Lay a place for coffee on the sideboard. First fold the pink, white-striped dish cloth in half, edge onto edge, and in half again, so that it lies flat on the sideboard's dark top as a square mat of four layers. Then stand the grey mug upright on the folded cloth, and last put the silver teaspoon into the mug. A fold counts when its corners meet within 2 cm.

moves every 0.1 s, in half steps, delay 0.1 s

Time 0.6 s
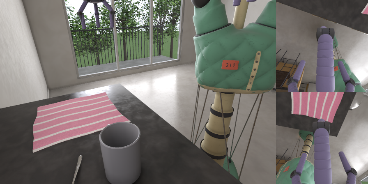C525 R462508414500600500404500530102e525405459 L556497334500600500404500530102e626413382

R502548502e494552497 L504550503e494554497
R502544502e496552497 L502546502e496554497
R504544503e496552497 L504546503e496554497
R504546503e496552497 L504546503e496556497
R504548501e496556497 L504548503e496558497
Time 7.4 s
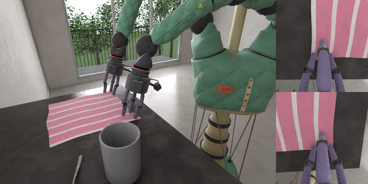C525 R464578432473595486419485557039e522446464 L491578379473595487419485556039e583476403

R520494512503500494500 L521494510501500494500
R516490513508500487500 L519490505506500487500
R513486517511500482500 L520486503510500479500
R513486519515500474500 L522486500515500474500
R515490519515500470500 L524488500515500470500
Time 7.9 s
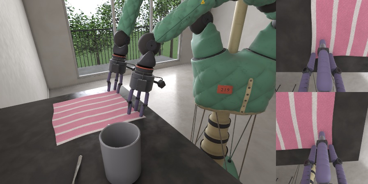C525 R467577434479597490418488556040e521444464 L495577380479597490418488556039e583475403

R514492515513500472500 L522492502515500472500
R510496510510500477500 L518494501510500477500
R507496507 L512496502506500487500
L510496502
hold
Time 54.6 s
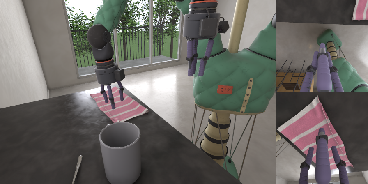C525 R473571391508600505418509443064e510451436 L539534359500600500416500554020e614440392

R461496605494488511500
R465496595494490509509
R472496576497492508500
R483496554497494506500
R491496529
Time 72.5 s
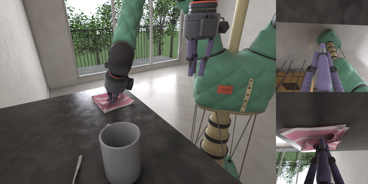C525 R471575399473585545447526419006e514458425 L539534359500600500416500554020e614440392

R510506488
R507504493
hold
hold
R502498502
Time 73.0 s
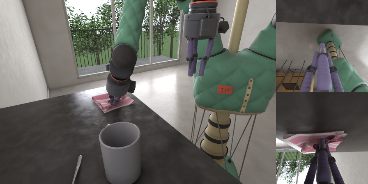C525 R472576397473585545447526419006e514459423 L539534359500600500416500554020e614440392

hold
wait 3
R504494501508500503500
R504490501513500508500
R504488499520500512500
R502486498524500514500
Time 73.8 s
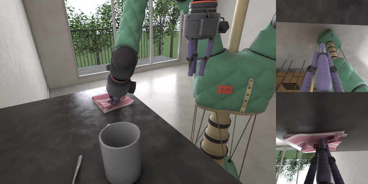C525 R472576397471582549446529421006e514461421 L539534359500600500416500554020e614440392

R502488498524500514500
R502490498520500514504
R502492500513500508500
hold
hold
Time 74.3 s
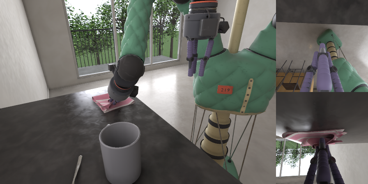C525 R472574396465572560443535425010e515466415 L539534359500600500416500554020e614440392

R504496501500500500511
R504496501
hold
hold
R502496502
R498496502
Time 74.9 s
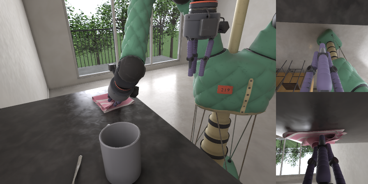C525 R472574396465571561443535426021e515466415 L539534359500600500416500554020e614440392

R492496501
R482496497
R477498494
R475498494
R473498491
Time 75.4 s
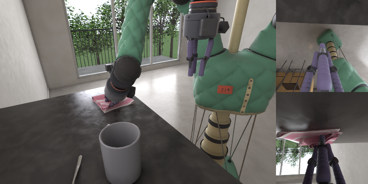C525 R469574396465571561443536426021e515467415 L539534359500600500416500554020e614440392

R473494489
R476494486
R482496487
R488496490
R495496495
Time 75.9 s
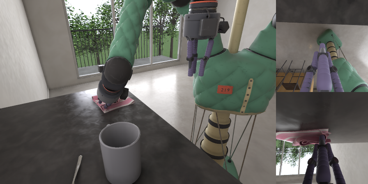C525 R463574393465571561443536426021e513471413 L539534359500600500416500554020e614440392

hold
hold
hold
R502496500500500502479
hold
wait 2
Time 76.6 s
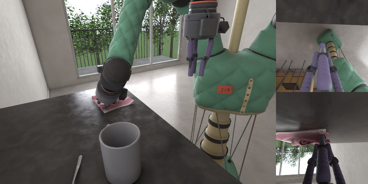C525 R462574392464571561443535426021e513471413 L539534359500600500416500554020e614440392

R504496503
hold
hold
hold
hold
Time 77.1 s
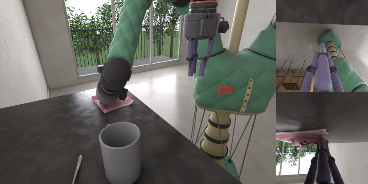C525 R462574392464571561443535426004e513471413 L539534359500600500416500554020e614440392

hold
R502494498
R501492494
R500490490
R500490488
R502492490
hold
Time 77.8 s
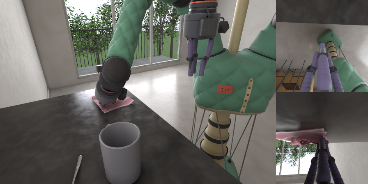C525 R462573390464571561443535426004e513471412 L539534359500600500416500554020e614440392

hold
hold
R500496500
R498500498
R497504495
R499508496
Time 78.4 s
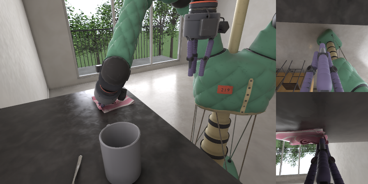C525 R462573389465571561443535426004e513472412 L539534359500600500416500554020e614440392

R504508499
R510508502500498500500
R515504505
R517498505
R521496506
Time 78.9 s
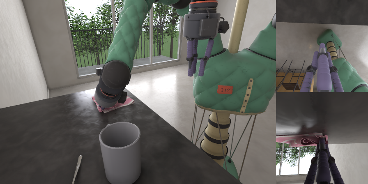C525 R462576389464571561444535425004e513473411 L539534359500600500416500554020e614440392

R521496506
R519496505
R515496505
hold
hold
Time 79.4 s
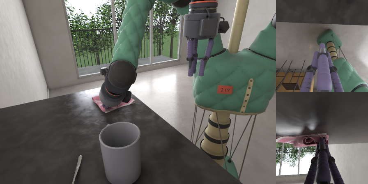C525 R466576390464571560444535425004e514471411 L539534359500600500416500554020e614440392

hold
R502490502497500506500
R504484503494500513500
R503474505488500524500
R505468505482500531500
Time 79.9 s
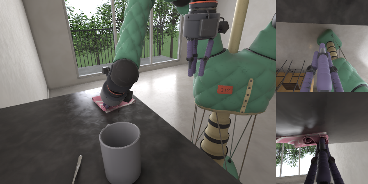C525 R466574390461571559442531424004e515470412 L539534359500600500416500554020e614440392

R507470505482500533500
R510474504482500531500
R514482502485500530500
R516486499487500526500
R518492499490500521500
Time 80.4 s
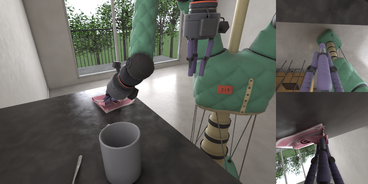C525 R468570391445566550438507422004e518463415 L539534359500600500416500554020e614440392

R514492500491500515500
R510496502494500509500
hold
hold
hold
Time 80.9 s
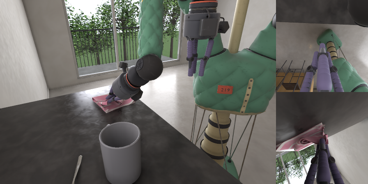C525 R470569390439564547438498422004e520462416 L539534359500600500416500554020e614440392

hold
R496496499
R490500496
R483504491
R482510489
R488516490
R495520493
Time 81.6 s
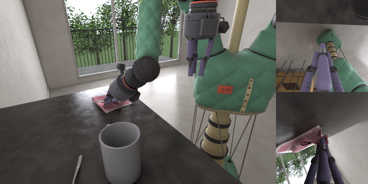C525 R467571389439564547437498422004e519465414 L539534359500600500416500554020e614440392

R503520496
R507518497
R510512500
R510506502
hold
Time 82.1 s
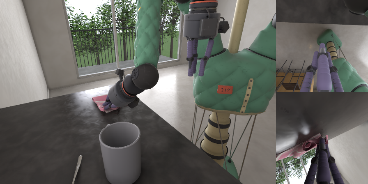C525 R467575387439564547438498422004e519468412 L539534359500600500416500554020e614440392

R506498503
hold
hold
hold
R504492503500500500510
R503490507500500500512
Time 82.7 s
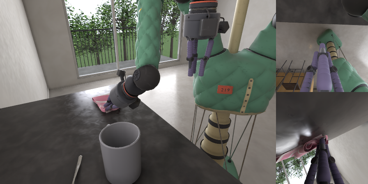C525 R467576388439564547438498422004e519468412 L539534359500600500416500554020e614440392

R503488509
R503488509
R506488503
R509488497
R512484490
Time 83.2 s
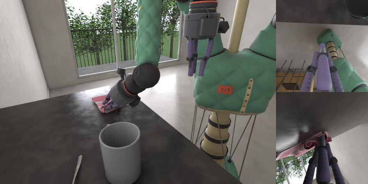C525 R468574389439564547438498422016e519467413 L539534359500600500416500554020e614440392

R515480486498500498500
R515472486493498493500
R514468488486496485500
R509464493480494476500
R504460499475492471500
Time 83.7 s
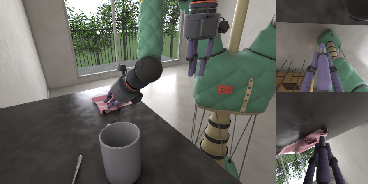C525 R470570386442569543439498421016e521460416 L539534359500600500416500554020e614440392

R501460504471492469500
R502462511469490466500 L501498504502498500500
R504470523469490466500 L499502506506494501500
R506478538469490466500 L498506510508492503497
R509488554471490467500 L498510514511488504500
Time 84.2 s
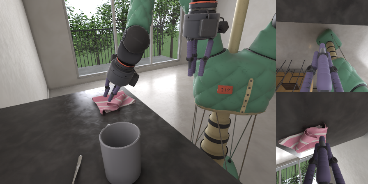C525 R470563388459588522443494418016e520445433 L539534359500600502415499552020e614441391

R511492565471490467500 L495512517513488504500
R512494571471490467500 L495514519515486505500
R512496571470490464500 L493516519515486505500
R510498569471490467500 L488516522515484505500
R511498567471490467500 L481520527517482505500
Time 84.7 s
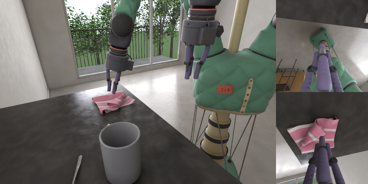C525 R473562402482598499448490415016e520437451 L537538363496599512410491543017e613444389

R510502561473492469500 L465526539519480505497
R511506555473492469500 L449532548523476508500
R511512544473490471500 L431538561527474509500
R512514539473490471500 L417540569531470509500
R512514535474490473500 L410544574531470509500
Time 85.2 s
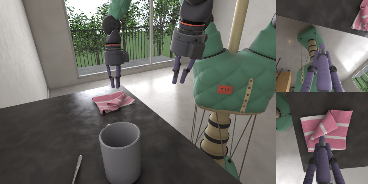C525 R474564413503598480450484415016e517436459 L528544371490596525405483527016e608449388

R511512532476492474500 L408546575531470509500
R510508526481494480500 L409548578527474509500
R507504517486496485500 L409550578523476508500
R507500509 L411552580519480507500
R505498505497498495500 L413554578515484507500
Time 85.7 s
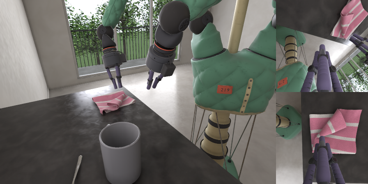C525 R476567419522591465451479415016e511442464 L506556389477588542403475501014e593466392

L416554577513486506500
L423550572511488506500
L439538556509490506500
L458526541
L478512523503496505500
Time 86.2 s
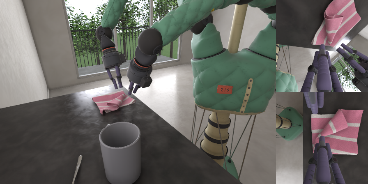C525 R476567420523590464452479415016e510442464 L489567404471583548404473489014e583481399

hold
hold
hold
hold
R502508500 L504510501
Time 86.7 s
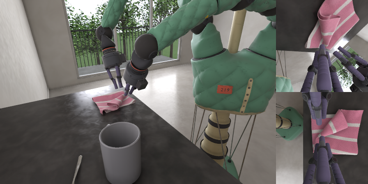C525 R476567420523590464452479415016e510442464 L487568405469582548405471488014e583482399

R502520500 L506524501
R502534500 L506540501
R502540500 L504544503
R502538500 L504540503
R504530501 L506530503
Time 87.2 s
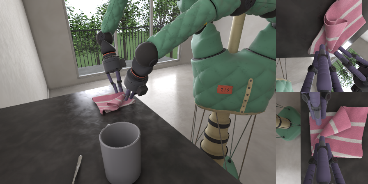C525 R476574419524590464452479415016e507447462 L487577406469582548405471488014e582488399

R504520501 L504514501
R504512503
R501506504500500502497
R499502508
R500500512
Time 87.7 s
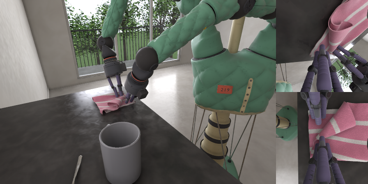C525 R476578420523590464452478415015e505449462 L487578405469582548405471488013e582489399

R499500518
R497498520
R497498520
R497498520
R497498520
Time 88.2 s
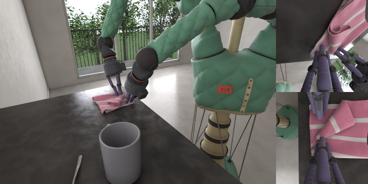C525 R475578423523590464452478415013e505449464 L487578405469582548405471487013e582489399

R497498518
R500498514
R500498510
hold
hold
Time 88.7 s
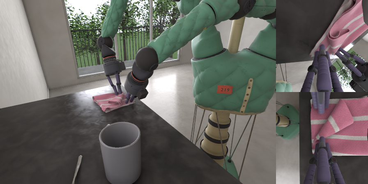C525 R474578426523590464452478415013e505449465 L487578405469582548405471488013e582489399

hold
R499498504
R497498508
R496498511
R496496511
R497490508 L506496503
